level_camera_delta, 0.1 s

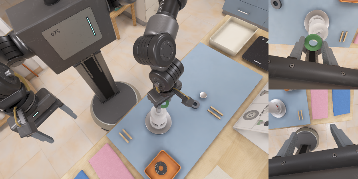R -271 438 116, 20 96 -17, -64 0 -77, 80. L 42 582 237, 0 100 0, -82 0 -57, 40. Base. Camera 840, -11 88 45, 99 12 0

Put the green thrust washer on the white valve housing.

R500500500 L487506495500500500495 B500500500
